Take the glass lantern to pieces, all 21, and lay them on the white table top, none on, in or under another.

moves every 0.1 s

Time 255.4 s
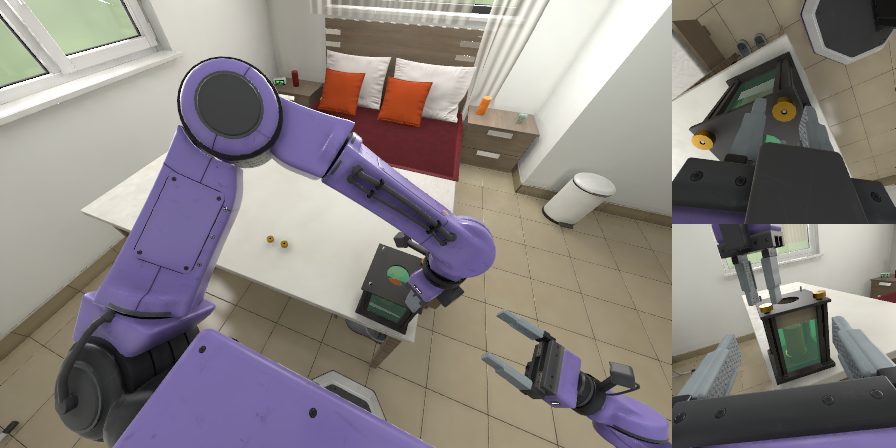C550 R580624283422497563563500578094e615592172 L546624299499600500414499449037e473529313

L500511501500500499500
L500510501
L500508501
L500506500
hold
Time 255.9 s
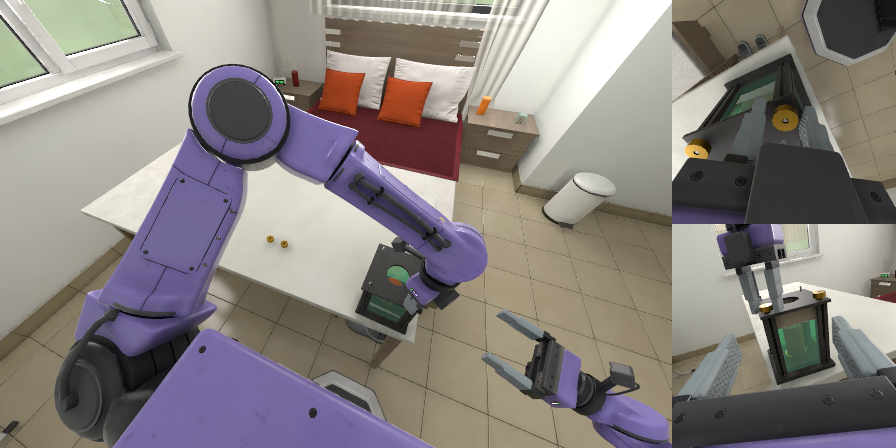C550 R580624283422497563563500578094e615592172 L546628300500600500414500449037e475530314

hold
hold
L499500500500500500497
hold
L500500500500500500497
L500500500500500500497
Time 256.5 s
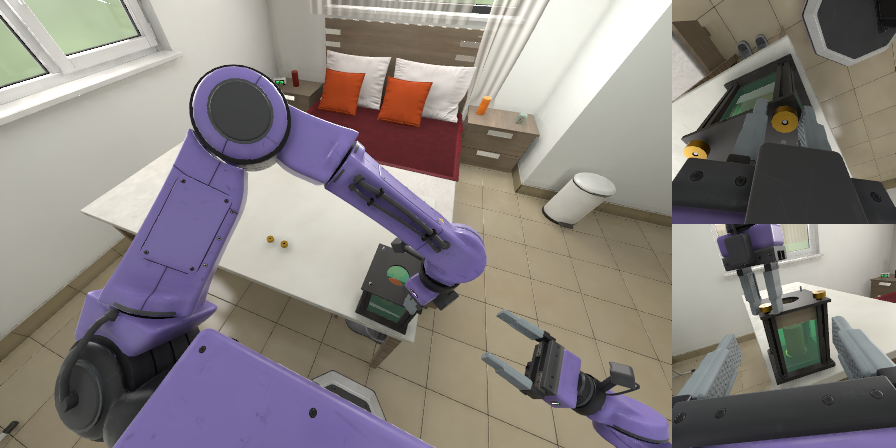C550 R580624283422496563563500578094e615592172 L546628300500600500414500449034e475530314

hold
L500500500500500500497
L500500500500500500497
hold
L500500500500500500497
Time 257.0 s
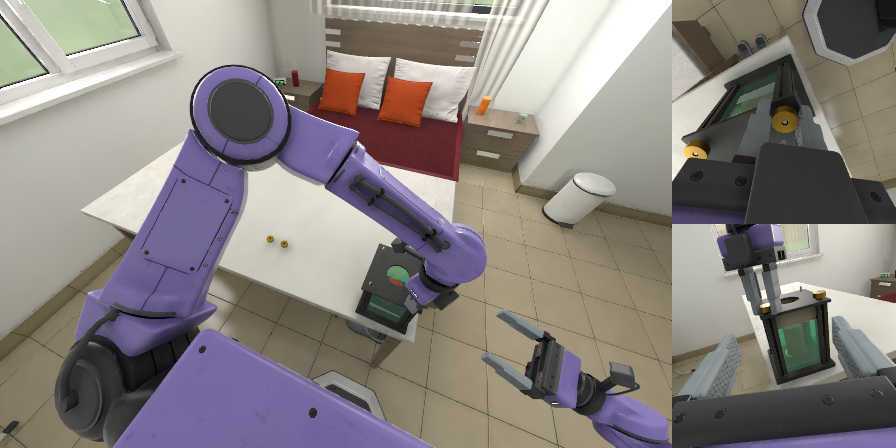C550 R580624283422497563563500578094e615592172 L546628300500600500414500449028e475530314

hold
L501500501500500500497
hold
L501500501500500500497
L500500500500500500497
L500500500500500500497
L500500500500500500497
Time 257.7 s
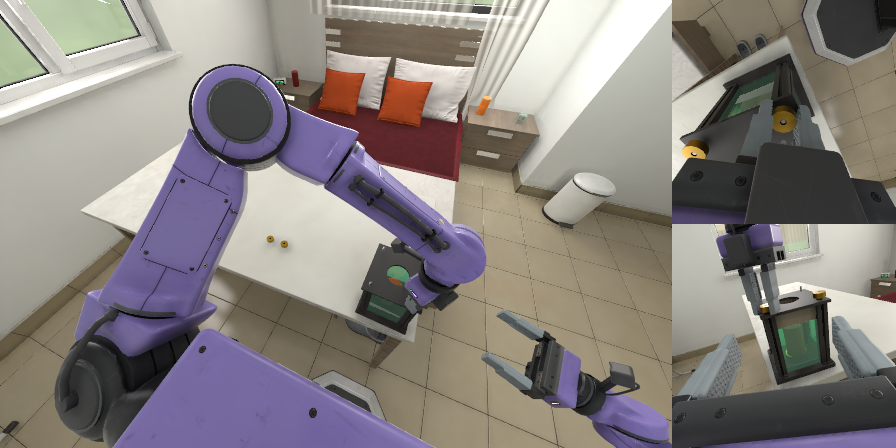C550 R580624283422497563563500578094e615592172 L545628299500600500414500449025e475530313

L500500500500500500497
L500500500500500500497
L500500500500500500497
L500500500500500500497
L500500500500500500497
L500500500500498500497
L500500500500491500497
L500500500500483500500
L500500500500478500500
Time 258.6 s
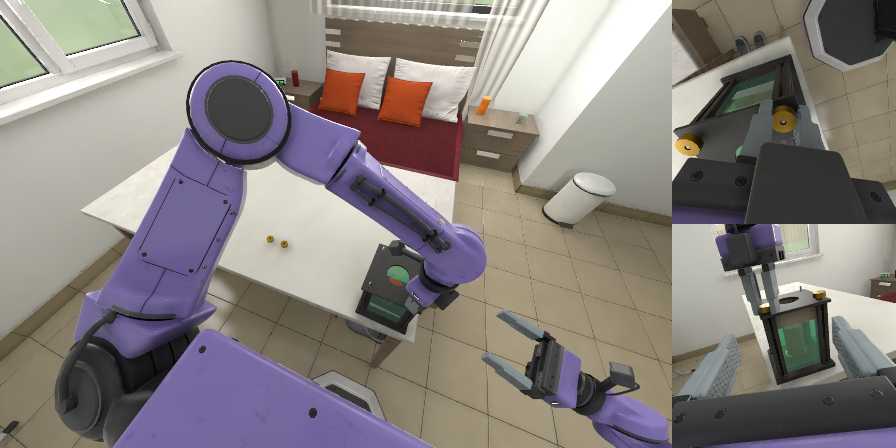C550 R580624283422497563563500578094e615592172 L545628299500600500422500438025e475529312

L500500500500476500497
L500500500501475500500
L500500500500475500497
L500500500500475500500
L500500500500476500497
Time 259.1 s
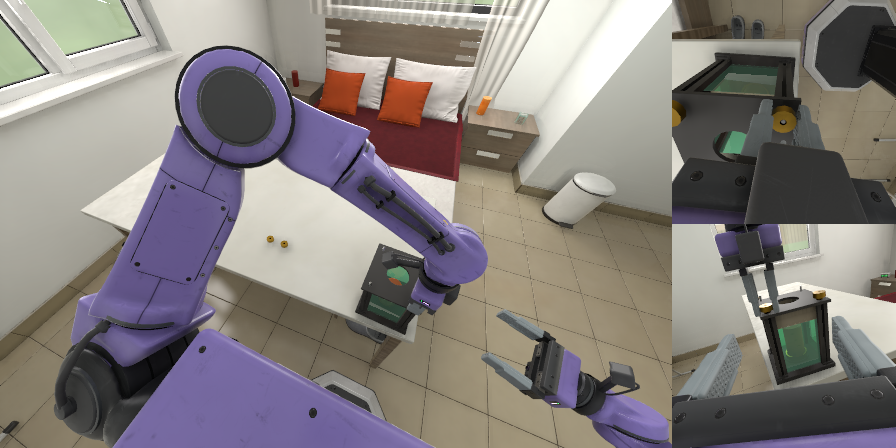C550 R580624283422496563563500578094e615592172 L545628299500600500451500413025e477525307

L500500500500476500497
L500500500500476500497
L500500500500475500497
L500500500500475500500
L500500500500475500497
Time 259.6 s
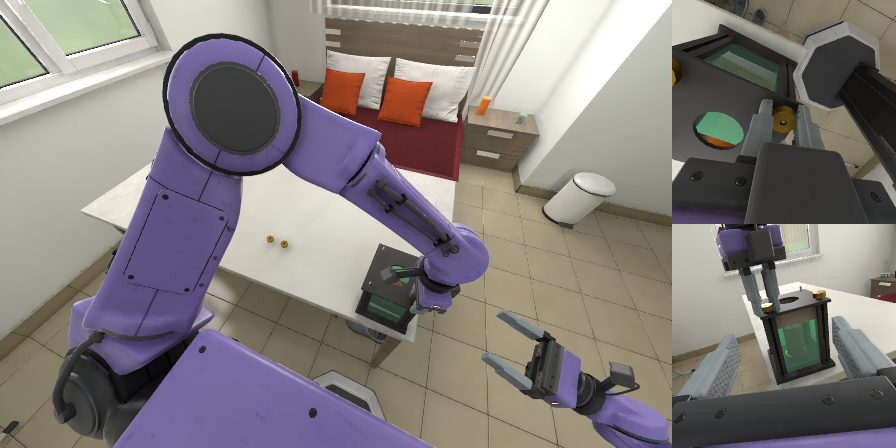C550 R580624283422496563563500578094e615592172 L545628300500600500488500401025e479521301

L500500500500480500497
L500500500501489500497
L500500500501496500497
L500500500500499500497
L500500500500500500497
L500500500500500500497
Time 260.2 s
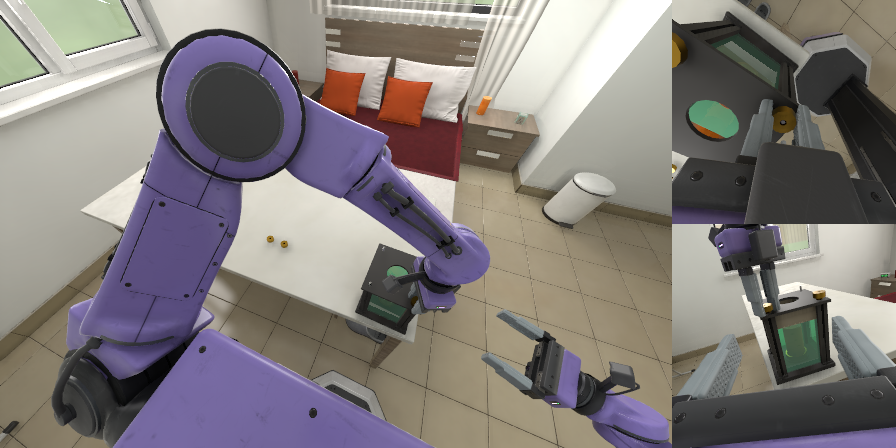C550 R580624283422497563563500578094e615592172 L545628300500600500502500400024e480520298

L500500500500500500514
hold
hold
hold
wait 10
Le499502504
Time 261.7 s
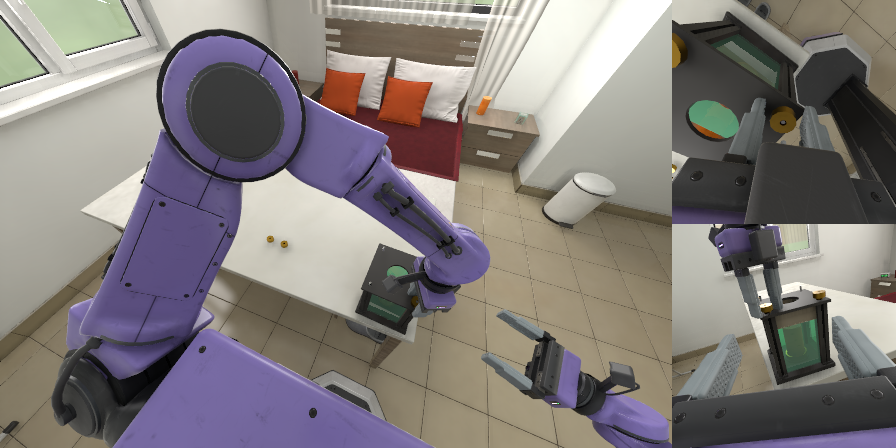C550 R580624283422496563563500578094e615592172 L545628300500600500502500400038e480520298

Le494508517
Le488517531
Le485526540
Le484532542
Le485536540
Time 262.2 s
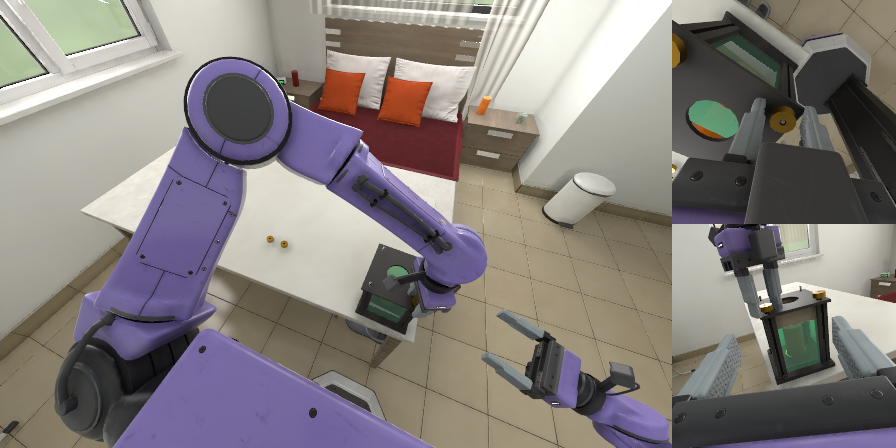C550 R580624283422497563563500578094e615592172 L545628299500600500502500400038e476528311

L500500500e486540537
Le487543533
Le489546529
Le491548525
Le492550521
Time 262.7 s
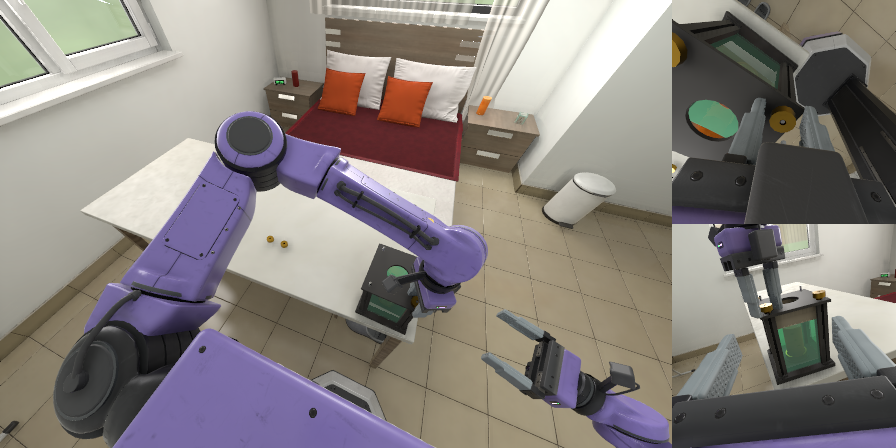C550 R580624283422497563563500578094e615592172 L545628299500600500502500400038e470547326

Le493552517
Le495541511
hold
hold
hold
